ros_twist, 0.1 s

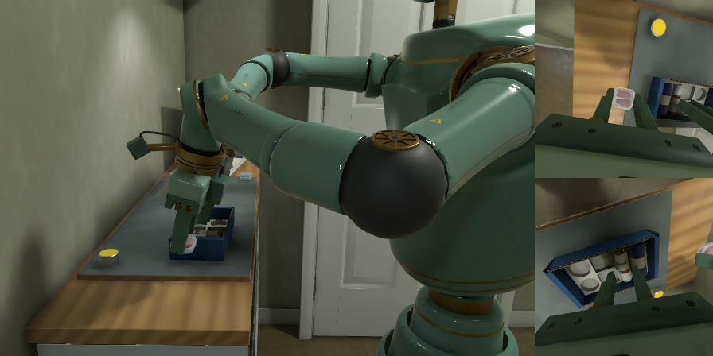R 532 59 66, 22 23 -95, 2 97 25, 29. L 544 208 86, 23 -13 -96, -10 -99 11, 34. Base. Camera 424 818 349, -1 -96 -26, -100 1 1

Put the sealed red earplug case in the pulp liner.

right_twist: {linear: {x: 0.000, y: 0.000, z: 0.000}, angular: {x: 0.00, y: 0.00, z: 0.00}}
right_gripper: {position: 0.029}
left_twist: {linear: {x: 0.000, y: 0.000, z: 0.000}, angular: {x: 0.00, y: 0.00, z: 0.00}}
left_gripper: {position: 0.032}
cmd_vel: {linear: {x: 0.000, y: 0.000}, angular: {z: 0.00}}
